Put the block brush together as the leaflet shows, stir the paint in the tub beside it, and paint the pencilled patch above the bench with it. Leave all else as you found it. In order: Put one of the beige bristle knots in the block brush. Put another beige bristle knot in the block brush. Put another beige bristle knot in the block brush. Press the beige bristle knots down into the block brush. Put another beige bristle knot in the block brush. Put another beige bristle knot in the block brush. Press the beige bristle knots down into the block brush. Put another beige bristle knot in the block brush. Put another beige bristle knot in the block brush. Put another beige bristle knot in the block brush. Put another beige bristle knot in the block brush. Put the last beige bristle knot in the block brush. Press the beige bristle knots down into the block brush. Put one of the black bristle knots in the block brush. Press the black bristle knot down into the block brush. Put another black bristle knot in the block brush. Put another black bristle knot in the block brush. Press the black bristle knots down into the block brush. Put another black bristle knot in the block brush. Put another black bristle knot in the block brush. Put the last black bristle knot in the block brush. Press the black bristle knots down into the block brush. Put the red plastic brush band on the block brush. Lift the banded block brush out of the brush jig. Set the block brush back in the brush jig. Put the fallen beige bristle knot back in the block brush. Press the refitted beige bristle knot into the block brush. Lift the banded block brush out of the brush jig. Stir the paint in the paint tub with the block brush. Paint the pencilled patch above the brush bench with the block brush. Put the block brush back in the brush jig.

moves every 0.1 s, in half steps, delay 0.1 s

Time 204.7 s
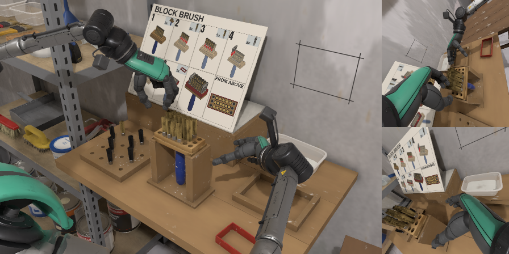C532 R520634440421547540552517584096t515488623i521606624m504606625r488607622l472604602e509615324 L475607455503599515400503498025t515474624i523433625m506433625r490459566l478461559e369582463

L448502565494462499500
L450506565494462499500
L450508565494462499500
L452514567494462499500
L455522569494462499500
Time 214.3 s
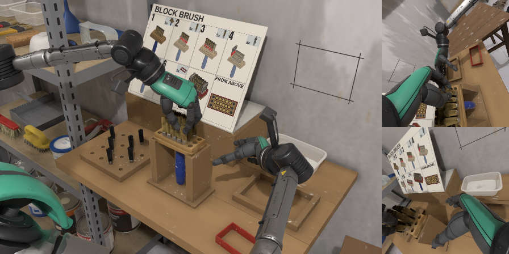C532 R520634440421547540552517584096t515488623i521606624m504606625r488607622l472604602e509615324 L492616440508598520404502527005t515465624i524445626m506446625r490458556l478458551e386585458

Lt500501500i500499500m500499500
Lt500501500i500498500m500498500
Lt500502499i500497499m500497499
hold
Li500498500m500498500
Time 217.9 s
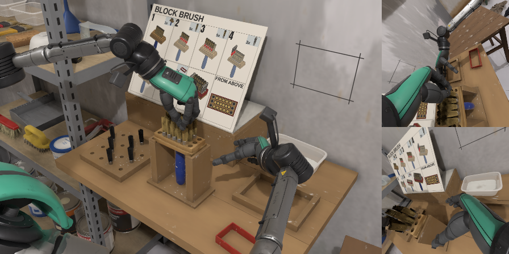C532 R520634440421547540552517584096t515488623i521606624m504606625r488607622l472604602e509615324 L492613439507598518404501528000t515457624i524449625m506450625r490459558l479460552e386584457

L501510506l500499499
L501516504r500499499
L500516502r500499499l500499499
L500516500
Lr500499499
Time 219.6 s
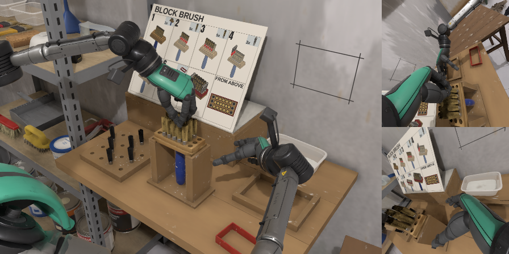C532 R520634440421547540552517584096t515488623i521606624m504606625r487607622l472604602e509616324 L489612442506598518404501527000t516457624i524449625m506451624r490457556l478458551e384584458

L498520500
L500524500
L498520500
hold
hold
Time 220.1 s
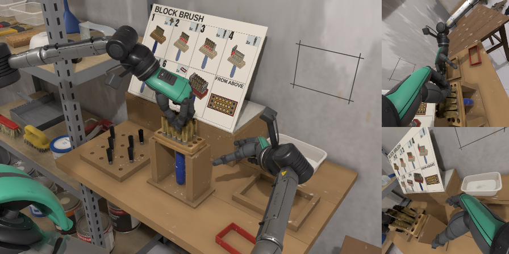C532 R520634439421547540552516584096t515488623i521606624m504606625r488607622l472604602e509615324 L489614442507598518404502528000t516457624i524449625m505453622r490457556l478458551e383585459

L499516504
Lt500490496i498505498
hold
L497512504
L497498504
L497486504
L497484504
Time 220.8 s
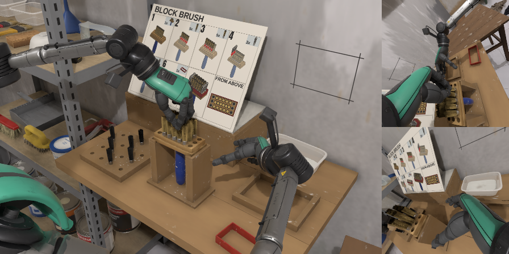C532 R520634440421547540552517584096t515488623i521606624m504606625r488607622l472604602e509616324 L489613442506598518404501527000t516456624i524449625m506452624r490457556l478458551e383585459

L496488503
L498500502
L500508500
L500520500
L500524500
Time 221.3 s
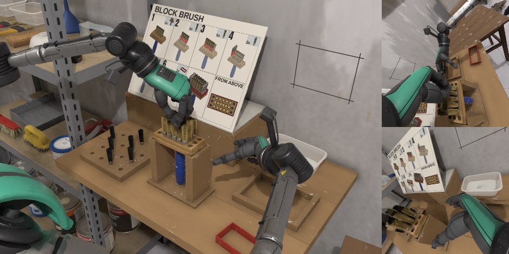C532 R520634440421547540552517584096t515488623i521606624m504606625r488607622l472604602e509615324 L488614443506598518404501527000t516457624i524449625m506453623r490457556l478458551e382585459

L500518500
hold
hold
hold
L500518500
L498522500
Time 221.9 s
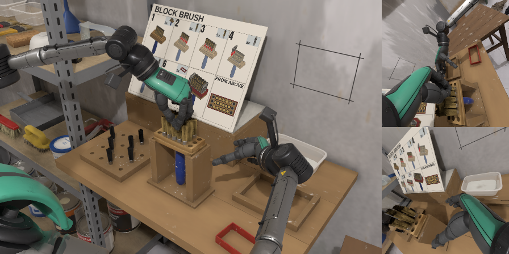C532 R520634440421547540552517584096t515488623i521606624m504606625r488607622l472604602e509615324 L489615443507598518404502527000t516457624i524449625m505455621r490457556l478458551e382586459

L498524500
hold
L498522502
hold
L498518502
L498500502
L496482503
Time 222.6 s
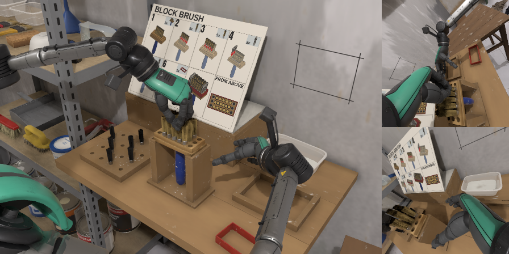C532 R520634439421547540552516584096t515488623i521606624m504606625r488607622l472604602e509615324 L489615443507598518404502528000t516457624i524449625m505455621r490457556l478458551e382586459

L487480510e488486504
L476488517
L479502513
L491514505
L498524502
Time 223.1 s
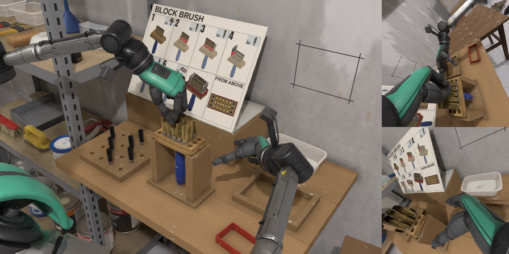C532 R520634440421547540552517584096t515488623i521606624m504606625r488607622l472604602e509615324 L485613445506598518404501527000t516457624i524449625m505453623r490457556l478458551e379585460

L500530500
L500522500
hold
L497520504
hold
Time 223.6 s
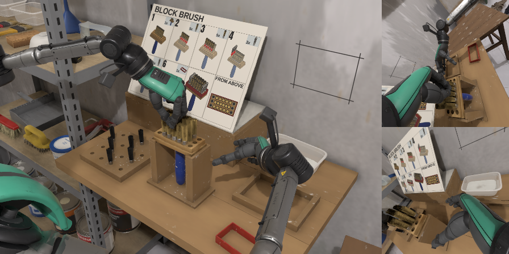C532 R520634439421547540552516584096t515488623i521606624m504606625r488607622l472604602e509615324 L485615445507598518404502528000t516457624i524449625m505455621r490457556l478458551e379586460

hold
hold
L498498502
L495480505
L485478512
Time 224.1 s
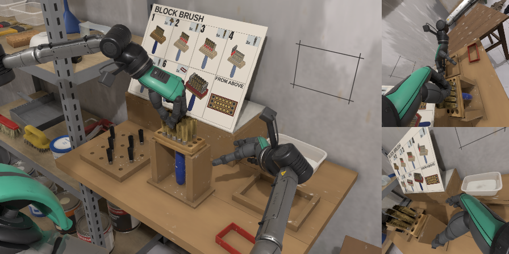C532 R520634440421547540552517584096t515488623i521606624m504606625r487607622l472604602e509615324 L485614445506598518404501528000t516456624i524449625m505453623r490457556l478458551e379585460

L478486517
L481500511
L493510505
L500524500
L504532499
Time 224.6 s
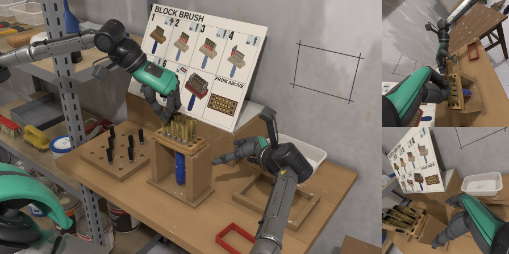C532 R520634440421547540552517584096t515488623i521606624m504606625r488607622l472604602e509615324 L482614448506598518404501527000t516456624i524449625m505453623r490457556l478458551e376586461

L502524500
hold
hold
hold
L498496502e500490500
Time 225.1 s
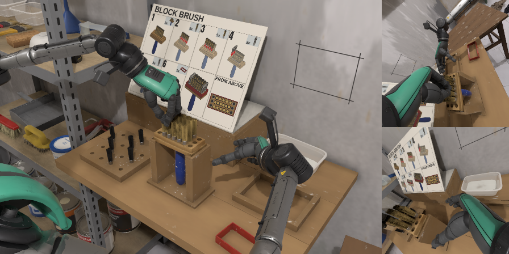C532 R520634440421547540552516584096t515488623i521606624m504606625r487607622l472604602e509615324 L482615448507598518404502528000t516457624i524449625m505457620r490457556l478458551e376587461

L497478504
L488476514
L478486517
L481502513
L493512505
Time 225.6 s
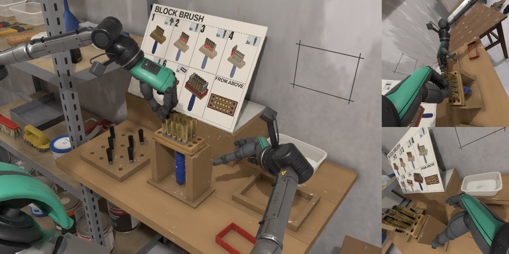C532 R520634440421547540552517584096t515488623i521606624m504606625r488607622l472604602e509615324 L479612450506598518404501527000t516456624i524449625m505454622r490457556l478458551e373585462

L500524502
L502530502
L500522500
hold
hold
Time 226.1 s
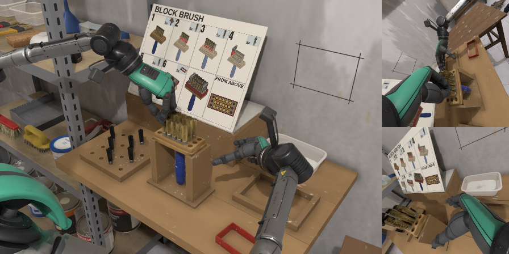C532 R520634439421547540552516584096t515488623i521606624m504606625r488607622l472604602e509615324 L479615450507598518404502528000t516456624i524449625m505457620r490457556l478458551e372587462

hold
L498486502
L493458505498498502500
L480454519498486500500t500497498i499500499m501494502r500501502l500501501
L461470529496472499500t499509500i501490501m501486503r500501503l501501503e463480507
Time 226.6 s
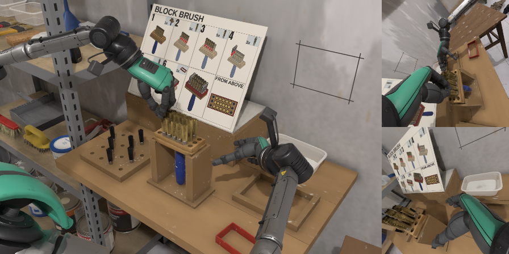C532 R520634440421547540552517584096t515488623i521606624m504606625r488607622l472604602e509615324 L478610451506598518403501526000t516456624i524449626m505454622r490457556l478458551e372586462

L452486537494466499500t499517501i502486500m501484502r500502508l501502507
L453492538494464499500t498517501i501491499m500482502r500501505l500501505
L455498540494464499500i499492500m500489501l500501503
L455504540494464499500r500500502l500500502
L455514538494464499500
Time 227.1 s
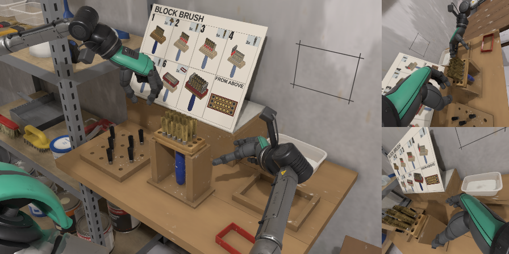C532 R520634440421547540552517584096t515488623i521606624m504606625r487607622l472604602e509615324 L465608462502599513400503491024t515473624i524434626m506433625r490459563l479461557e359583464

L458524536494464499500r500500502l500500502
L464536533496464499500r500500502
L471546528496466501500l500500501
L479552521494466501500e480510499
L482556518494464499500
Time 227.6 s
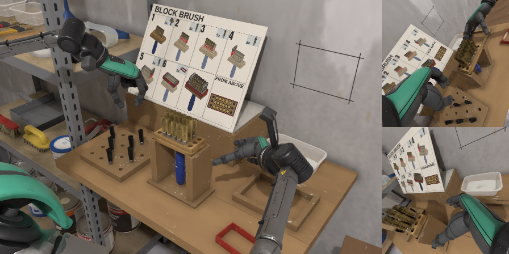C532 R520634440421547540552517584096t515488623i521606624m504606625r488607622l472604602e509615324 L456618470499600508408503460025t515474624i523433626m506433625r490459566l478461559e350586464

L487558512496464499500
L489562509494464499500
L493562507494464499500
L495560507496464499500
L496560503496466499500
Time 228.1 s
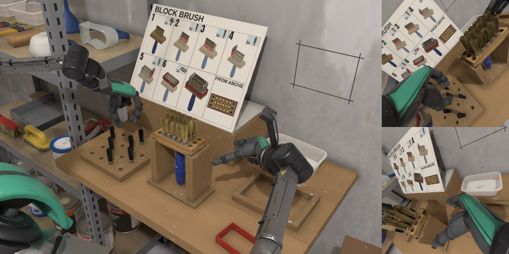C532 R520634440421547540552517584096t515488623i521606624m504606625r488607622l472604602e509615324 L454634473499600502427501432025t515474624i523433626m506433625r490459566l478461559e350592463

L498562500496468501500
L502562502496480501500e514518498
L503560504
L500550502
L500538498
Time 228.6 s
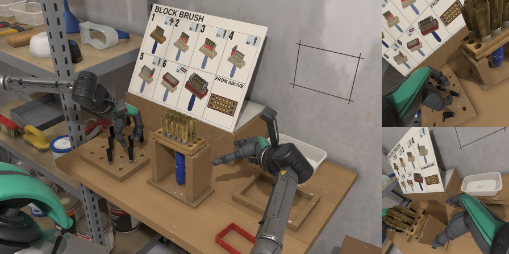C532 R520634440421547540552517584096t515488623i521606624m504606625r487607622l472604602e509615324 L454648473499600499438499422025t515474624i523433626m506433625r490459566l478461559e353597463

L498524498
L498516498
hold
L500502500
hold
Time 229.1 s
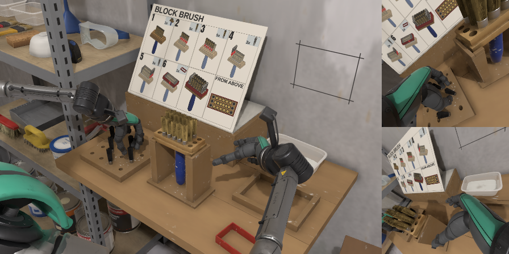C532 R520634440421547540552517584096t515488623i521606624m504606625r488607622l472604602e509615324 L454653473499600500438499422025t515474624i523433626m506433625r490459566l478461559e352599462

Lt500496501i500507500m500505500
hold
Lt500495500i500507499m500505500
Lt500494500i500507500m500506500
Lt500494500i500506500m500505500
Lt500495500i500506500m500506500
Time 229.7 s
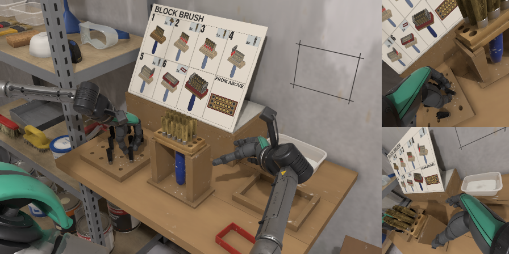C532 R520634440421547540552517584096t515488623i521606624m504606625r488607622l472604602e509615324 L454653473499600500438499422009t515467625i524443626m506441626r490459566l478461559e352599462

Li500507499m500506499
Lt500496499i500503499m500502499
Lt501491497i499504498m500502498r500500499l500500499
Lt502486495i498504498m500503498r500500497l501500497
Lt502486495m499505497
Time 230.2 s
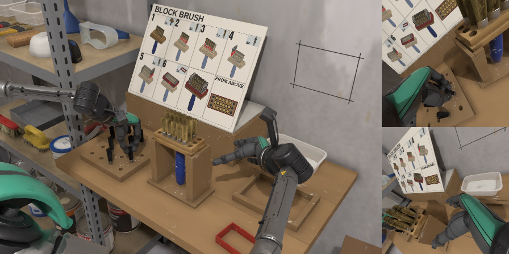C532 R520634440421547540552517584096t515488623i521606624m504606625r487607622l472604602e509615324 L454653473499600500438499422005t514465624i524446626m507442625r490459565l479461558e352599462

Li498507497m499506497r500500497
Lr500500497l500500498
Lt502489497l500500498
Li499507498r500500497l500500498
Lr500500497l500499498
L498498500
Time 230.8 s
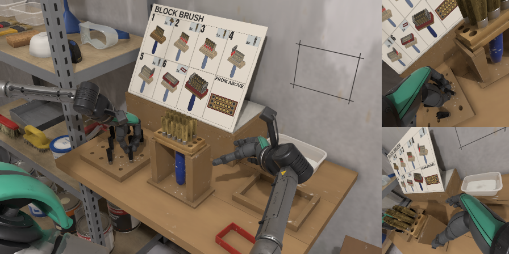C532 R520634440421547540552517584096t515488623i521606624m504606625r488607622l472604602e509615324 L454653473499600500438499422005t514464624i524446625m506443625r490460560l479461555e352599462

L498494500r500499497l500499498
L498488500
L498478498
L500468498r499499499l500499499
L500452500
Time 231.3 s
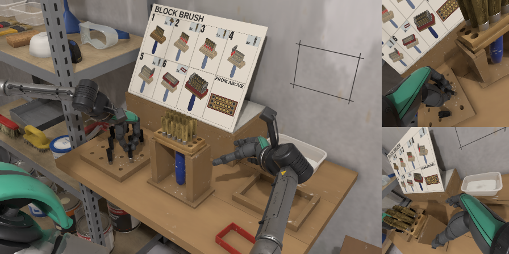C532 R520634440421547540552517584096t515488623i521606624m504606625r488607622l472604602e509615324 L453651473499600500438499422004t514464624i524447626m506442625r491459557l479459552e352599462

L500438500e499472504
L500422502500504498500
L501412506497508496500
L505408509496510497500
L512406513496512497500
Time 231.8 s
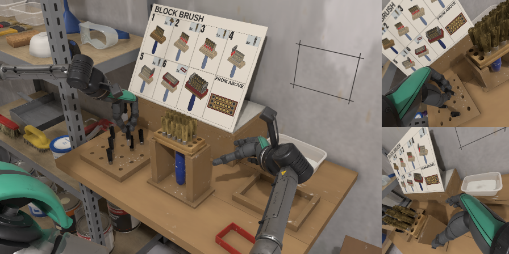C532 R520634440421547540552517584096t515488623i521606624m504606625r488607622l472604602e509615324 L454634474501600499435500424004t515464624i524447626m506442625r490458556l478458551e351592463

L520406514496512497500e515466504
L530408512495512495500
L543416508495512495500
L561430500497512494500
L571458485497512494500
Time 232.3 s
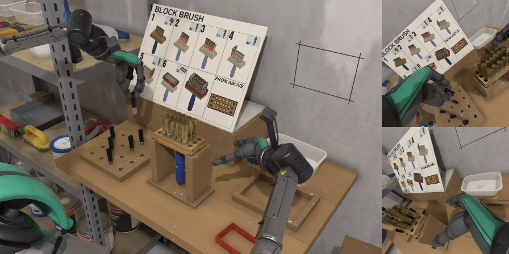C532 R520634440421547540552517584096t515488623i521606624m504606625r488607622l472604602e509615324 L460610476504600494428499431004t515464624i524447626m506442625r490458556l478458551e357584464

L572490466497512494500
L565518459497510496500e547502492
L551532461497510496500
L536532467497506496500
L521530475
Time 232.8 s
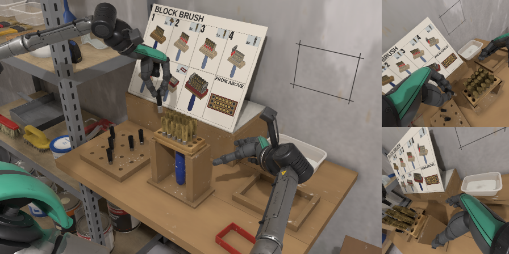C532 R520634440421547540552517584096t515488623i521606624m504606625r488607622l472604602e509615324 L478608469507599491421500439004t515464624i524447626m506442625r490458556l478458551e371583462

L512520484
L509512491
L505504493
hold
Li498507497r500499499
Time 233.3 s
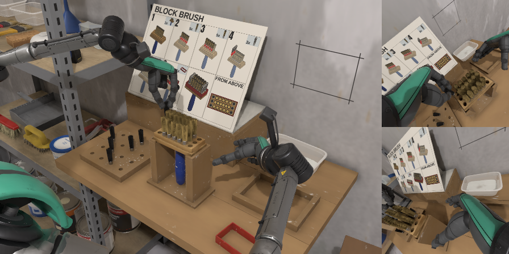C532 R520634440421547540552517584096t515488623i521606624m504606625r488607622l472604602e509615324 L481613465508599490420500440004t515464624i524447626m506442625r490458556l478458551e374585462

L498500500
hold
hold
hold
L502500498
L501500496
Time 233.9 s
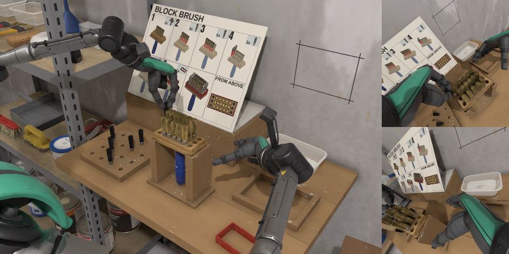C532 R520634440421547540552517584096t515488623i521606624m504606625r488607622l472604602e509615324 L481613464508599490420500440003t515464624i524448625m506442625r490457556l478458551e374586462

L501500496
hold
L500502498
L500506498
L500508498
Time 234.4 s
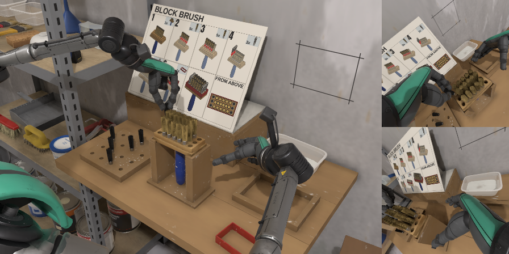C532 R520634440421547540552517584096t515488623i521606624m504606625r488607622l472604602e509615324 L482614464508599490420500440003t515464624i524448625m506442625r490457556l478458551e374586461

hold
L500504498
hold
L500500500
hold
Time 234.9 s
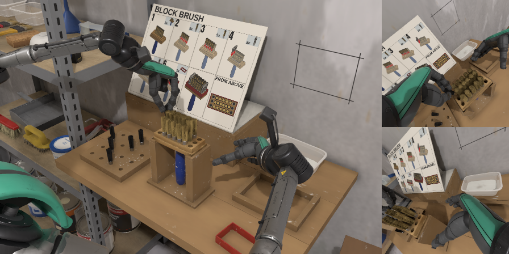C532 R520634440421547540552517584096t515488623i521606624m504606625r488607622l472604602e509615324 L482615464508599490420500440003t515464624i524448625m506442625r490457556l478458551e374586462

hold
hold
Lt501494498i499503499m500503499
Lt500501500i500501500m500501500
Li500499500m500499500
Lt500501500i500498500m500498500
